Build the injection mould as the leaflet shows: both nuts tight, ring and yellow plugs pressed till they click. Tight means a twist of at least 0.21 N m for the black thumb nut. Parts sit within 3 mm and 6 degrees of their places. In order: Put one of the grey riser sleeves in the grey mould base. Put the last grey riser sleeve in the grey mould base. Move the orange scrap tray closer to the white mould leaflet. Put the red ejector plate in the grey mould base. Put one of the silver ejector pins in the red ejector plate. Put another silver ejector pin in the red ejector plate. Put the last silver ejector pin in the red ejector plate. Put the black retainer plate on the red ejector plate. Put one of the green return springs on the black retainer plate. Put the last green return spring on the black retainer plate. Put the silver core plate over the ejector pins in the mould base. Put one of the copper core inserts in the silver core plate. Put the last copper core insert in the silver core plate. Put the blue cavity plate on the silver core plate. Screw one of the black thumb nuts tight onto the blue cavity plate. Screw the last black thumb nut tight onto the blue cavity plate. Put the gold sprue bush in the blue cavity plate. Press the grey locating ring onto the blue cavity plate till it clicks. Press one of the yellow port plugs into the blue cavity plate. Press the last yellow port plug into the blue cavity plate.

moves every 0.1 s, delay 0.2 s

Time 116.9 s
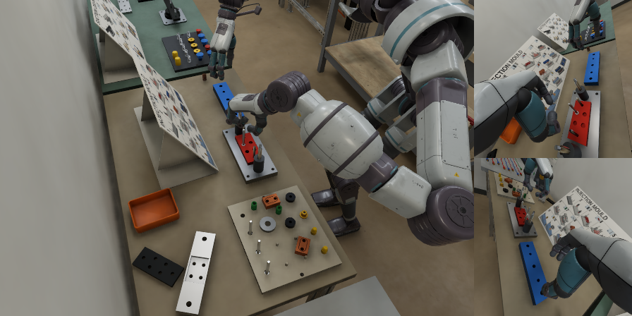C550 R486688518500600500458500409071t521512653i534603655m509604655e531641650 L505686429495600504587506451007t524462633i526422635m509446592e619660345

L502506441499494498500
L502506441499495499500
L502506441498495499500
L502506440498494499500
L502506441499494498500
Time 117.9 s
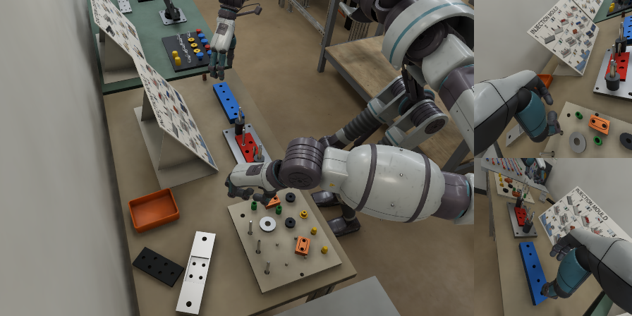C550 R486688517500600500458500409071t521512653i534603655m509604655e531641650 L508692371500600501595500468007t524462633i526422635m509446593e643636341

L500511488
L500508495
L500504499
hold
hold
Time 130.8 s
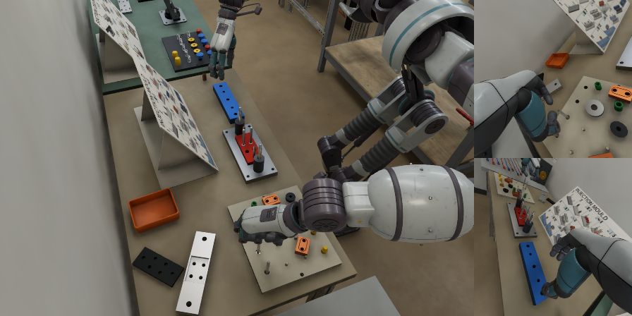C550 R487688518500600501458501409071t521512653i534603655m509604655e531641650 L514700351501600500599499484007t524461633i526422636m508446593e650626341

L500513500t500496500i501505500
L500506500t500496500i501505500
Lt500497500i500505500
Lt500497500i500505500
Lt500497500i500505500
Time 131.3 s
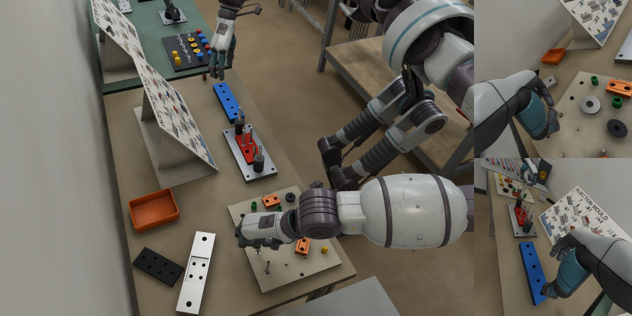C550 R486688517500600501458501409071t521512653i534603655m509604655e531641650 L514708351501600500599499484000t524457633i527427636m508446593e649628341

Lt500501500i500501500
Lt500499498i500502498m500500499
Lt501497497i501504497m500500496
Lt501494497i501505497
Lt501495498m500500496
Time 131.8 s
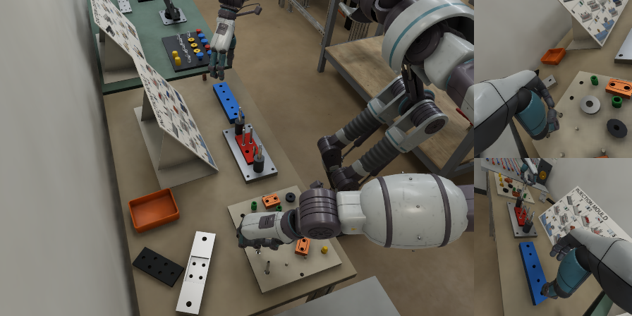C550 R486688517500600501458501409071t521512653i534603655m509604655e531641650 L514708351501600500599499484000t524456633i527431635m508445592e649628341

Lm500500496
Lm500500496
L500496500m500500496
L500488500m500500496
L500482500
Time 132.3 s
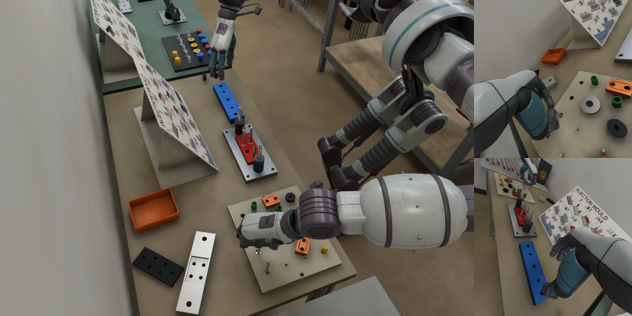C550 R486688517500600501458501409071t521512653i534603655m509604655e531641650 L514708351501600500599499484000t524455633i527431635m508445586e649628341

L500480500i501505498m500500496
L500485500
L500492500
Lt501495499m500499498
hold
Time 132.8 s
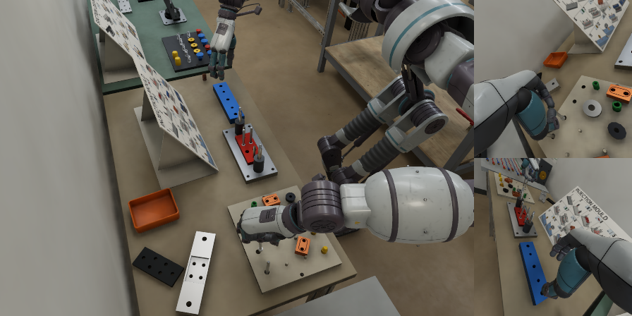C550 R487688518500600501458500409071t521512653i534603655m509604655e531641650 L514700351501600500599499484000t524455632i528432635m509445580e650625341

hold
L499497513
L498494528500500501500
L497490545500500502500
L496488554
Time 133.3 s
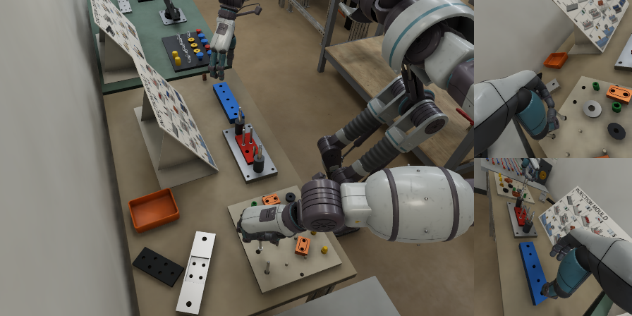C550 R487688517500600501458501409071t521512653i534603655m509604655e531641650 L514700354501600500599499484000t525455633i528432635m509444579e650625341

L496487559500500502500
L496488559
L496488558501501502500
L496488558
L496487558e475534500
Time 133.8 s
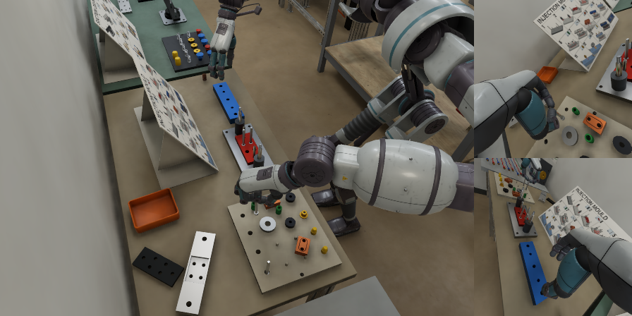C550 R487688518500600501458501409071t521512653i534603655m509604655e531641650 L512694381498600499599502484000t525455633i528432635m509444579e646633341

L496487559500500501500
L496487559500500502500
L496489559
L496488559501500501500
L496491558500500501500
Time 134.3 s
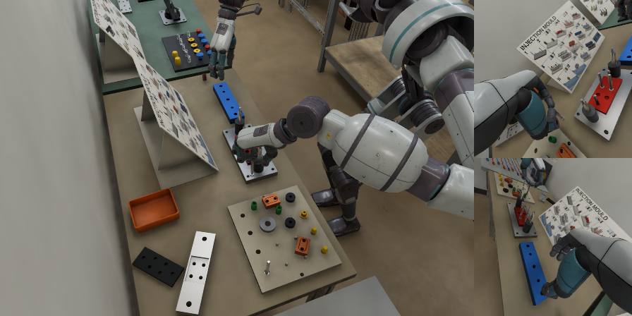C550 R486688517500600501458501409071t521512653i534603655m509604655e531641650 L510688410495600500598505483000t525455633i528432635m509444579e630652342

L496503551500500502500
L497517542e468530514
L499528526
L500529513
L500525504
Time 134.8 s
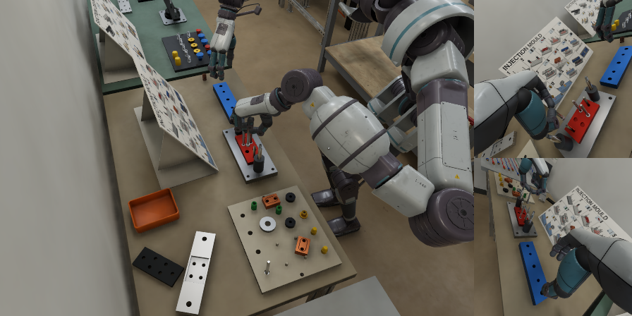C550 R486688518500600501458501409071t521512653i534603655m509604655e531641650 L508689435493600500598507484000t525455633i528432635m509444579e611669349

L500517501
L500509500
hold
hold
hold
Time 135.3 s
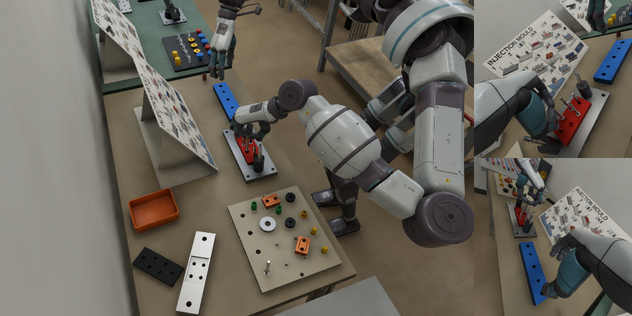C550 R486688517500600501458501409071t521512653i534603655m509604655e531641650 L508699437493600500598507483000t525455633i528432635m509444579e613673349

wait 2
L500502500
L500504500
L500506500500500499500
L500504500
hold
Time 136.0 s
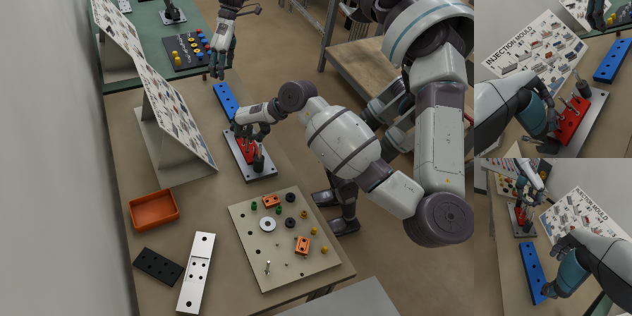C550 R486688517500600501458501409071t521512653i534603655m509604655e531641650 L508700437493600500598507483000t525455633i528432635m509444579e613673350

hold
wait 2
L500502500
L499503500t500497498i500504498
L500503500t500499499i500501499
L500502500t500501500i500499500
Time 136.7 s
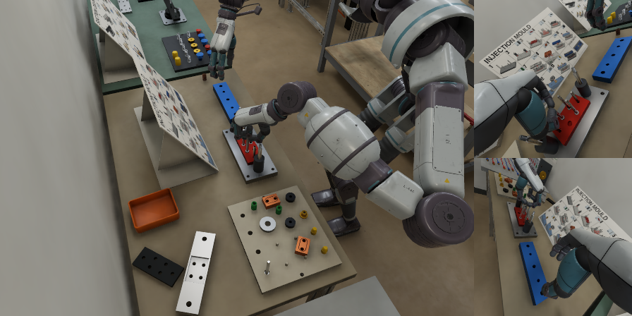C550 R486688517500600501458501409071t521512653i534603655m509604655e531641650 L508701437493600500598506483000t525455633i527432635m509444579e613673350

hold
Lt500501500i500499500
Lt500501500i500499500
Lt500503500i500497500
Lt500507500i499492499m500501504
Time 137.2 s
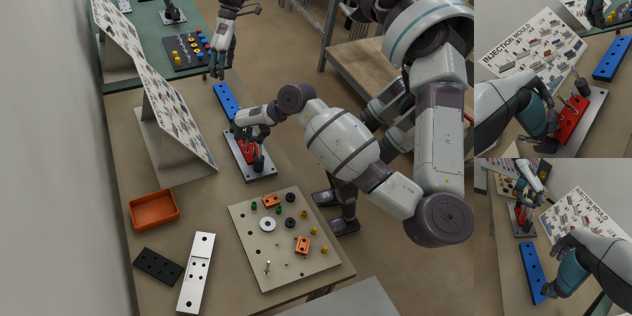C550 R486688517500600501458501409071t521512653i534603655m509604655e531641650 L508702437493600500598507483000t524456633i527430636m509444579e614674350

Lt500506500m500500507
Lt500503500i499495500m500500507
Lm500500508
L500490500m500500507
L500477499m500501506
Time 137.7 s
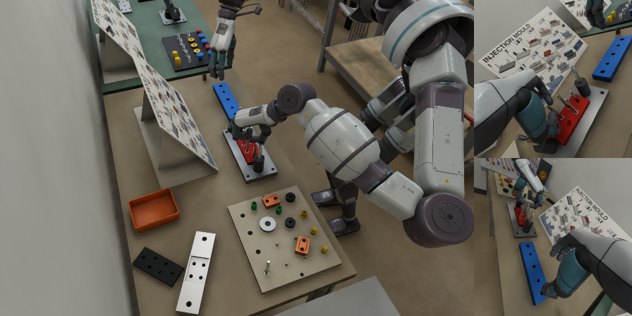C550 R486688517500600501458501409071t521512653i534603655m509604655e531641650 L508702437493600500598507483008t524462633i526422635m509445587e613674350

L501464491m500500502
L502458480500501500500m500500502
L504466464500502499500m500500501
L505482451500502499500
L506497442500502498500e551453483
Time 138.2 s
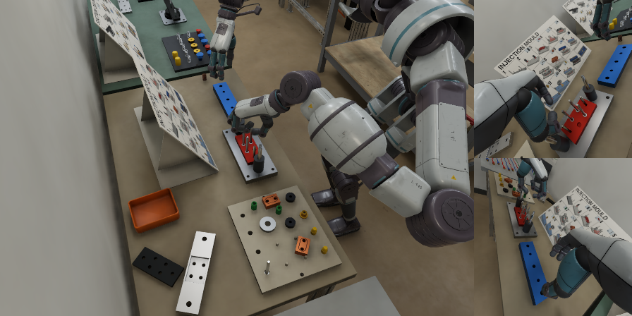C550 R486688518500600500458500409071t521512653i534603655m509604655e531641650 L508686430493600500598507482008t524462633i526422635m509445593e616664346

L506501440500502499500
L506502440500502499500
L506503441500502499500
L506503441500502499500
L506503441500502499500
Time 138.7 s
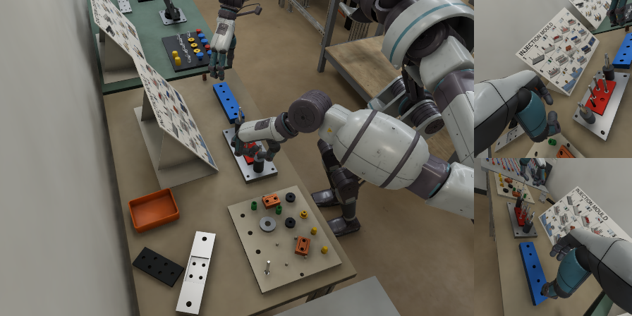C550 R487688517500600500458500409071t521512653i534603655m509604655e531641650 L512686401496600500598504478008t524462633i526422635m509446593e640641341

L506503440500502498500
L506503441500502498500
L506503441
L506504441499502499500
L506503441499502499500
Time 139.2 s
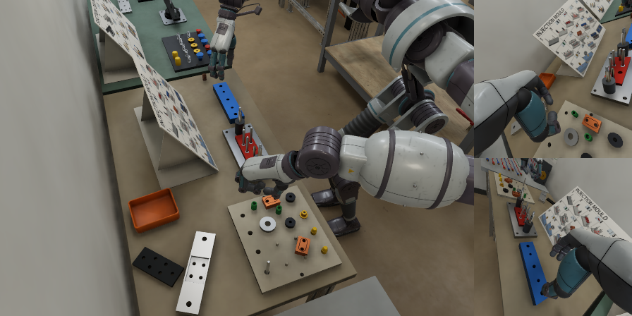C550 R486688517500600500458500409071t521512653i534603655m509604655e531641650 L515687372498600500597502475008t524462633i526422635m509446593e651623342

L506503442500502499500
L506504445500502498500
L505506448
L504511458499501499500
L503517470499501499500
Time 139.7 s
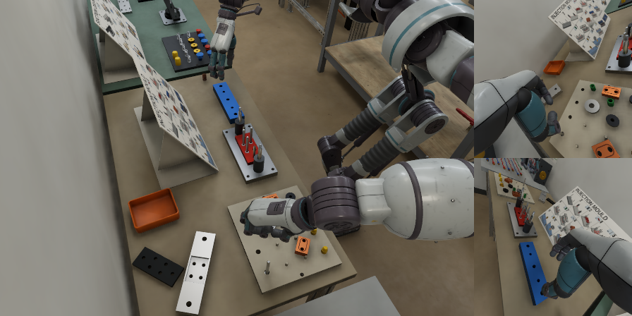C550 R487688517500600500458500409071t521512653i534603655m509604655e531641650 L518689343500600501596500471008t524462633i526422635m509446593e653620342

L502519483
L501516492
L500509498
L500504500
hold
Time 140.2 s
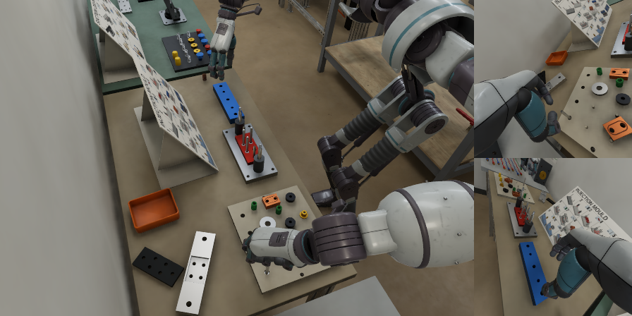C550 R486688517500600501458501409071t521512653i534603655m509604655e531641650 L519696334501600500596499470008t524462633i526422635m509446593e652623342

hold
hold
L501508504
L501517508
L501524508500499500500
L500524504t500499500i500502500
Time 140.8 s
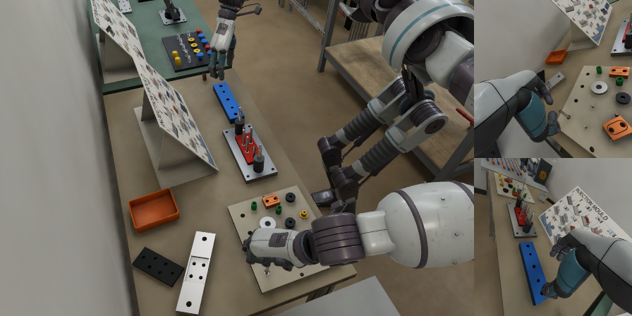C550 R487688517500600501458501409071t521512653i534603655m509604655e531641650 L519699336501600500596499471008t524462633i526422635m509446593e652623342

L500519501t500495500i501505500
L500513500
L500506500i501505500
Lt500497500i500505500
Li500505500
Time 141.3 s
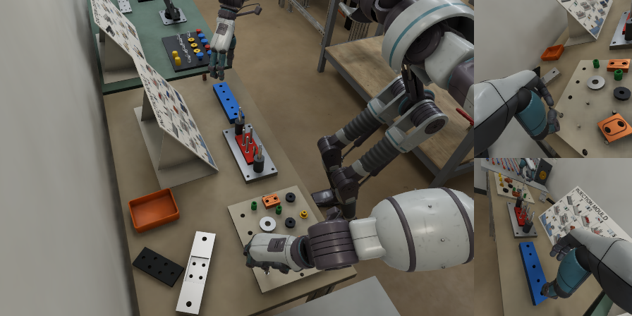C550 R486688517500600501458501409071t521512653i534603655m509604655e531641650 L519708337501600500596499471001t524457633i527427636m509446593e651625341

Lt500497500i501505500
Lt500501500i500501500
Lt500499499i500502498m500500499
Lt500497498i500503497m500500496
Lt501495497i501504497
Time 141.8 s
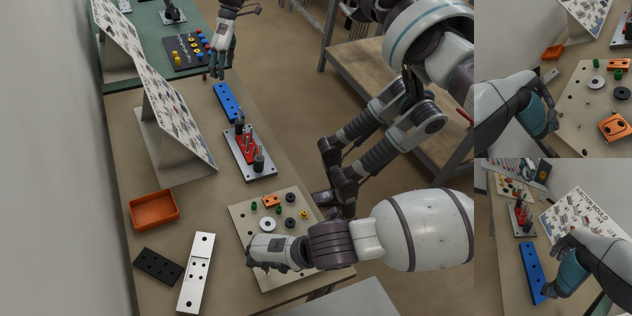C550 R486688517500600501458501409071t521512653i534603655m509604655e531641650 L519708337501600500596499471000t524457633i527431636m509446593e651625341

Lm500500496
Lt501495498i501505498m500500496
Lm500500496
L500496500m500500496
L500489500m500500496
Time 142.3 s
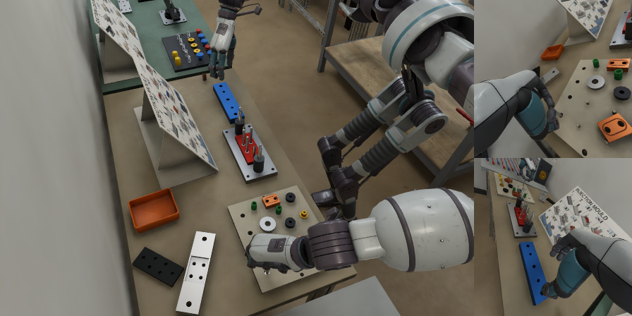C550 R486688517500600501458501409071t521512653i534603655m509604655e531641650 L519708337501600500596499471000t524455632i528432635m509445586e651625341

L500483500m500500496
L501481500
L501485500m500500497
L500491499
Lm500499498
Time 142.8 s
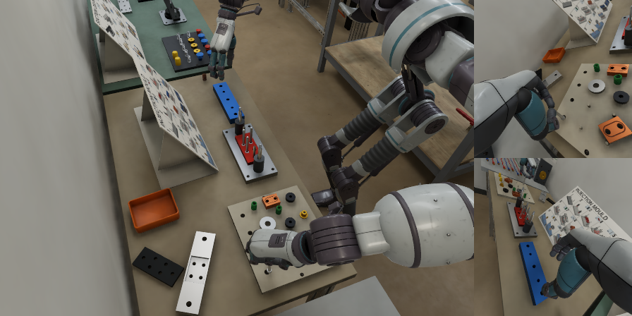C550 R487688517500600501458501409071t521512653i534603655m509604655e531641650 L520701337501600500596499471000t524455632i528432635m509445581e652622342

hold
hold
L499496511500505500500
L499491524501510500500
L498485537501516500500
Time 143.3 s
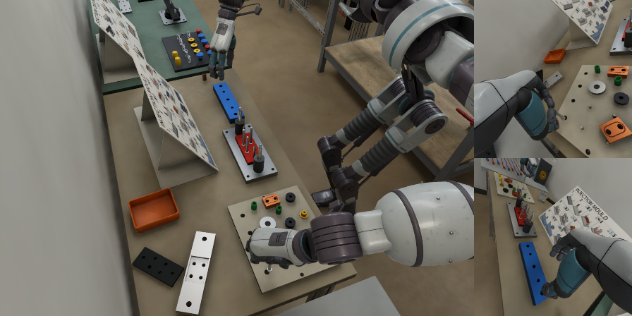C550 R486688517500600501458501409071t521512653i534603655m509604655e531641650 L519700338501600500595499470000t524455632i528432635m509444579e652623342

L498482543501519499500
L497481547501520499500
L497482548501521499500
L497481547502521500500
L498481547502521500500
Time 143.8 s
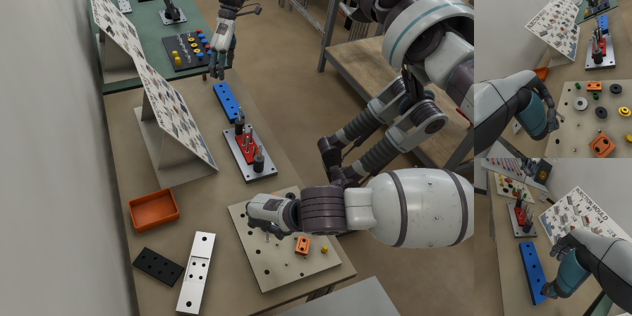C550 R486688517500600501458501409071t521512653i534603655m509604655e531641650 L518691359501600500581499442000t524455632i528432635m509444579e648629341

L498481548502520500500e477526499
L497481549502521499500
L497480549502521499500
L497481548502521499500
L497481548501521500500
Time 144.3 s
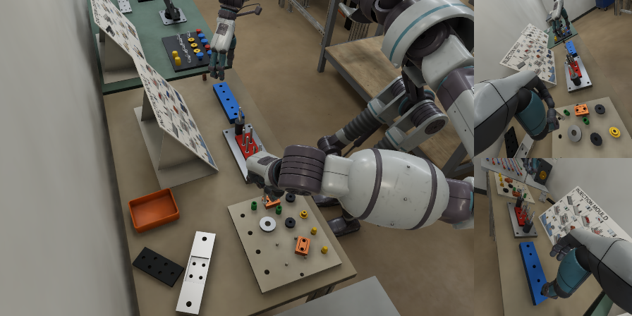C550 R487688517500600501458501409071t521512653i534603655m509604655e531641650 L517682383501600502556501417000t524455632i528432635m509444579e636642341

L497482548501521500500
L497481548502520500500
L497481549502520499500e452521511
L497481549502521499500
L497481548501521500500
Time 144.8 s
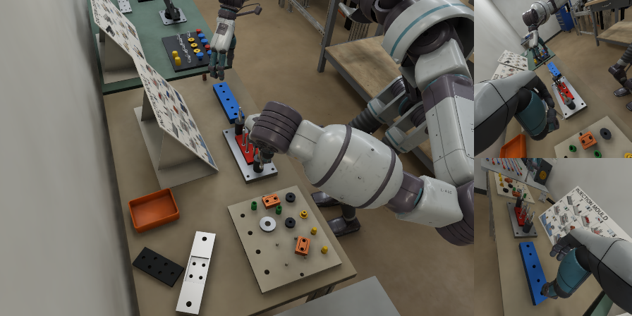C550 R487688517500600501458501409071t521512653i534603655m509604655e531641650 L515673406502600504524503403000t524455632i528432635m509444579e615656344

L497481548501521500500
L498483548501520500500
L498495547502520500500
L498510544502519500500
L498532533501515500500e479519516
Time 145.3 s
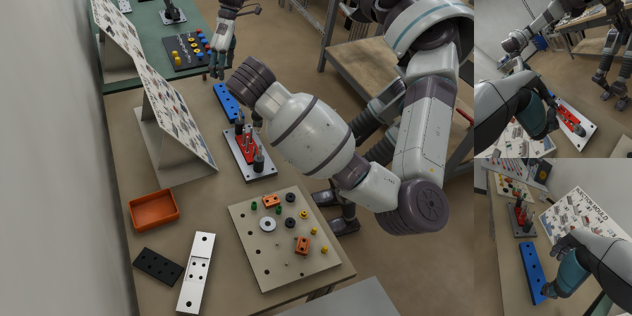C550 R486688517500600501458501409071t521512653i534603655m509604655e531641650 L514665430502600505488505401000t524455632i528432635m509444579e590663353

L498548522501509500500
L500556511501505500500
L501553506501503500500
L500544503
L499536502
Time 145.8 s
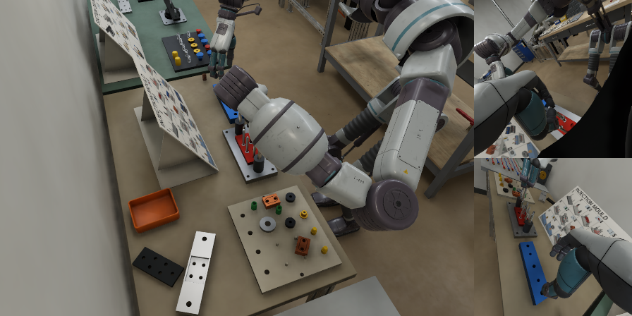C550 R487688517500600501458501409071t521512653i534603655m509604655e531641650 L514686441504600506471507404000t524455632i528432635m509444579e586674359

L500525501
L500517500
L501508499
L500503500
L500500500
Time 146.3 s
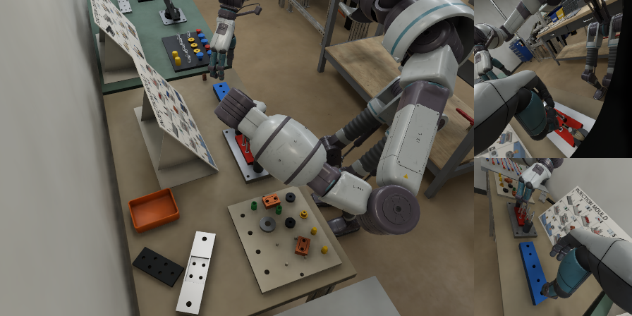C550 R486688517500600501458500409071t521512653i534603655m509604655e531641650 L513699441504600506471507404000t524455632i528432635m509444579e589679360

hold
hold
L500500498500500501500
L500501497
hold
hold
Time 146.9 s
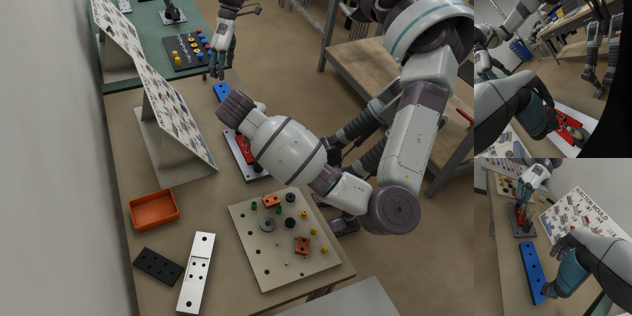C550 R486688517500600501458501409071t521512653i534603655m509604655e531641650 L513699441502600506471507404000t524455632i528432635m509444579e590679359

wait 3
L500500500500500499500
L499500501
L499502501e498498500
L500505500e500498499
hold
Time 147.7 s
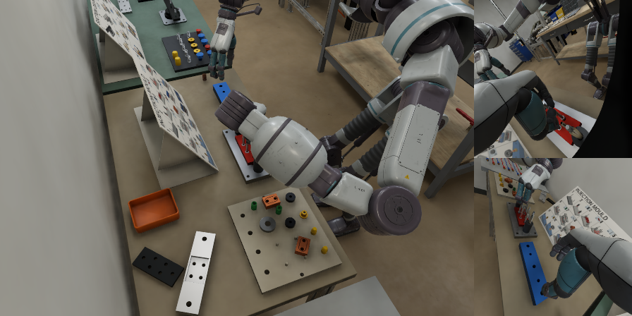C550 R487688517500600501458501409071t521512653i534603655m509604655e531641650 L513699441503600506471507404000t524455632i528432635m509444579e589679359

hold
hold
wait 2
L500502500
L500503500t501496499i500503499
L500503500t500499500i500501500
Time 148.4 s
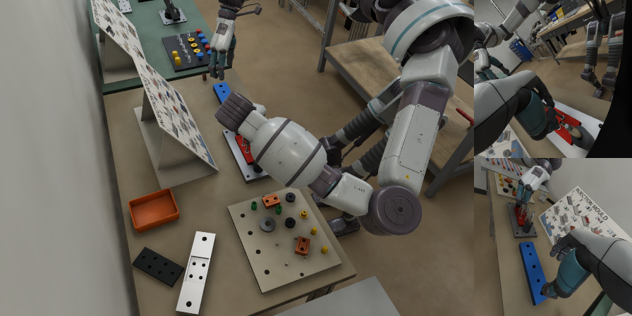C550 R486688517500600501458501409071t521512653i534603655m509604655e531641650 L513700441503600506471507404000t524455632i528432635m509444579e590679359

L500502500t500501500i500499500
hold
Lt500501499i500499499
Lt500501500
Lt500503500i500497500
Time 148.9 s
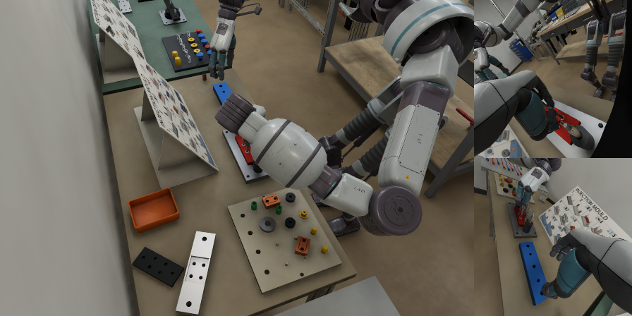C550 R486688517500600501458501409071t521512653i534603655m509604655e531641650 L513701441503600506471507404000t524456632i527430635m509444579e590679359

Lt500507500i499492500m500501504
Lm500500507
Lt500503501m500500507
Lt500499501m500500508
L499492500m500501506
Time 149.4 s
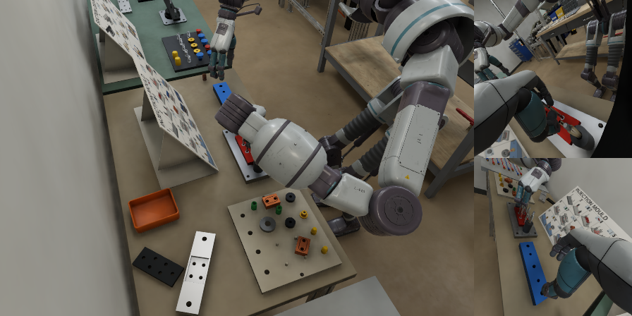C550 R486688517500600501458501409071t521512653i534603655m509604655e531641650 L513701441503600506471507404009t524463632i526423635m509445584e590679359

L499479499t500499500m500501506
L496471494499495500500t500504500i499496500
L491475486499487499500t500507500i499493500
L486484479499482499500t500511501i499490500
L484493475499480499500t500511502i498489500
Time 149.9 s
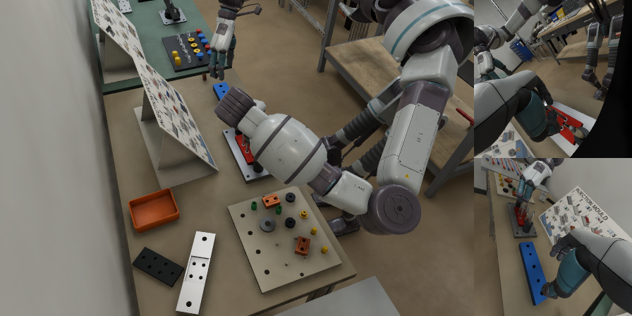C550 R486688518500600501458500409071t521512653i534603655m509604655e531641650 L512693439503600505476506403010t524463633i526420635m509446593e590675358

L484499475499480499500t499511505i498489505
L484503476499479499500t497511510i498493508
L484504476499479500500t496508510i497492510e518491490
L484505476499479500500t499505507e519491490
L484504476499480500500t500501502i499497503
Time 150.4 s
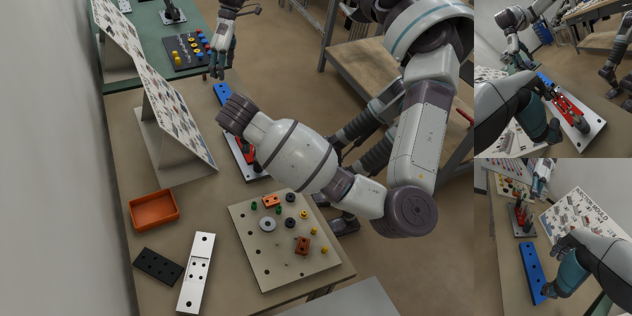C550 R486688517500600501458500409071t521512653i534603655m509604655e531641650 L504691427504600505511504401034t522480641i523405641m509446593e597671353

L484504476499480500500t501500500i500500501
L484505476499480500500
L484505476499479500500
L485505476499479501500t500501500
L485504477498480501500
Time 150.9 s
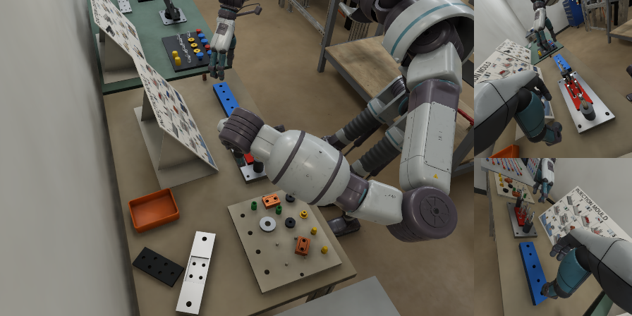C550 R486688517500600500458500409071t521512653i534603655m509604655e531641650 L496693415504600504544502410039t522482645i522401646m509446593e604668350

L485505477498480500500
L484504477499480500500
L484505476499479500500
L483504476499479501500
L484504476498479501500
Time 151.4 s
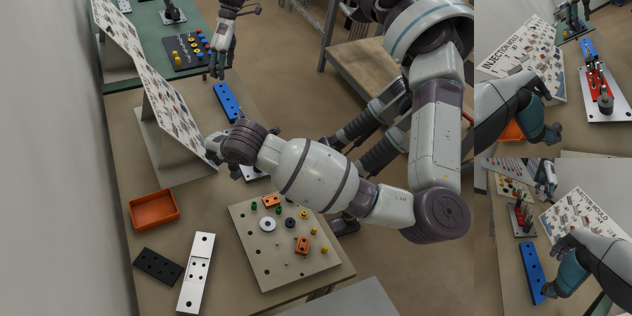C550 R486688517500600501458500409071t521512653i534603655m509604655e531641650 L489696403503600504573500431039t522483645i522401646m509446593e608666348

L484505477498480501500e503495498
L484505477498480500500
L484505477499480500500
L484504477499479500500
L484504477498479501500
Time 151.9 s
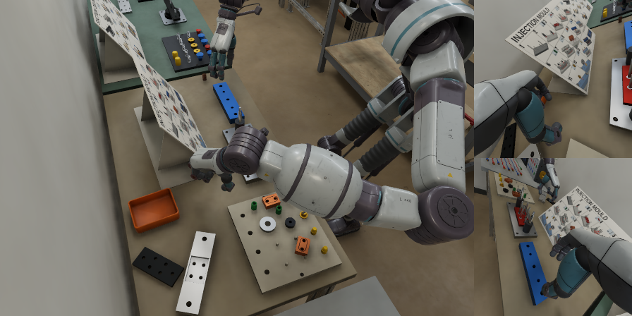C550 R487688517500600501458501409071t521512653i534603655m509604655e531641650 L481698391503600502592498461039t522483645i522401646m509446593e608665348

L484504477498480501500
L484505477498480501500
L484505476499480500500
L484505477499479500500
L484505477498479500500
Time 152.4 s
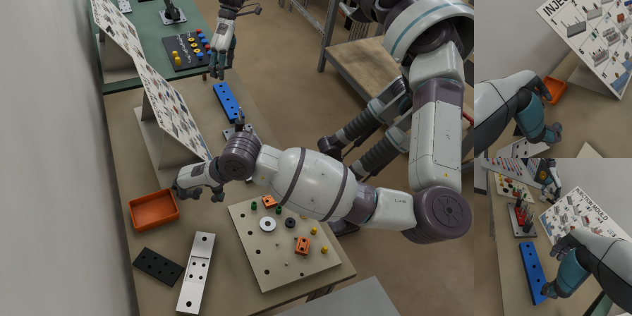C550 R487688517500600501458501409071t521512653i534603655m509604655e531641650 L473700379502600502600498496039t522483645i522401646m509446593e605666349

L484505478498479500500
L484505477498480500500
L484505477498480500500
L484506477498480500500e483503507
L484506478498479500500
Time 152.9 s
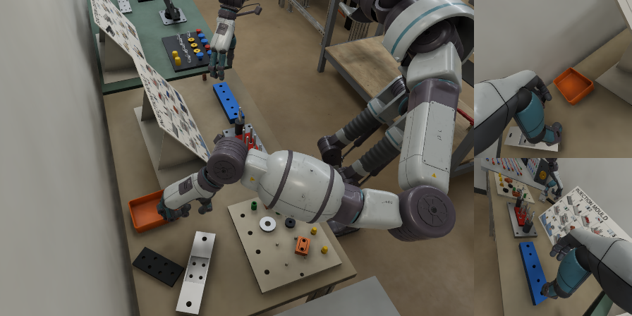C550 R486688517500600501458501409071t521512653i534603655m509604655e531641650 L465702367502600501595498531039t522483645i522401646m509446593e598669352

L484504477498479501500
L484505478498479501500
L484505477498480500500
L484506478498480500500
L484506478498480500500
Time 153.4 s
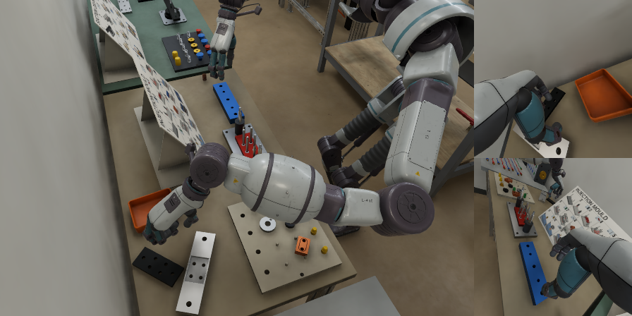C550 R487688517500600501458501409071t521512653i534603655m509604655e531641650 L457704355500600500578499563039t522483645i522401646m509446593e588671357

L485505479498481500500
L487505482498483500500
L489505486498486500500
L491505489499490500500
L494505493499493500500
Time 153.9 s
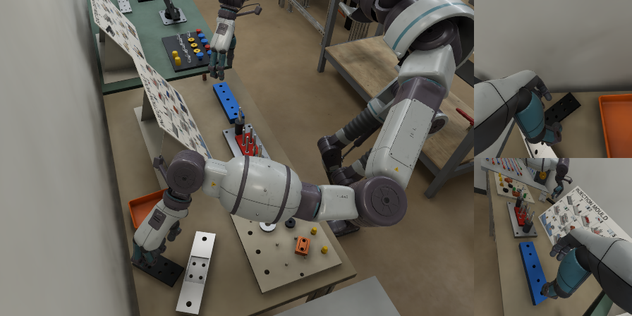C550 R486688517500600501458501409071t521512653i534603655m509604655e531641650 L450707344500600499554500584039t522483645i522401646m509446593e577673363

L496504496499496500500
hold
hold
hold
hold
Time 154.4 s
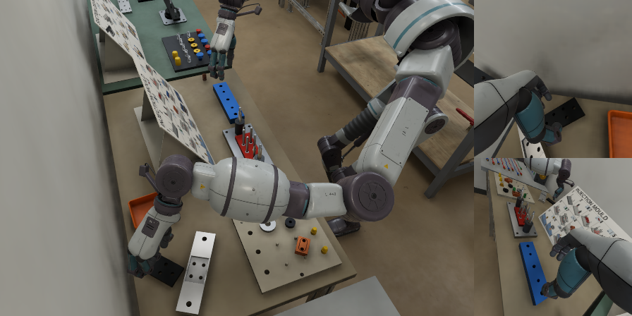C550 R486688517500600501458501409071t521512653i534603655m509604655e531641650 L447708342501600499547501589039t522483645i522401646m509446593e574673365

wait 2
L495508502500499501500e497500502
L491517504e494504505
L492525504500499501500e495508506
L496527502
L498521500
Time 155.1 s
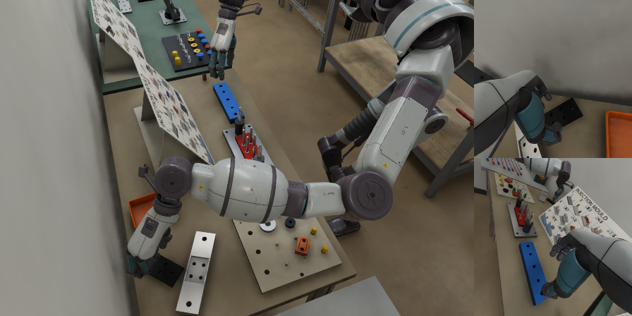C550 R487688517500600501458501409071t521512653i534603655m509604655e531641650 L445713342500600498546502589039t522483645i522401646m509446593e572675367

L500514500t501498497i501501497
L501510500t502495492i502505492
L501511500t502495492i502504492
L500512499t502495492i502504492
L499510499t500499500i499500501
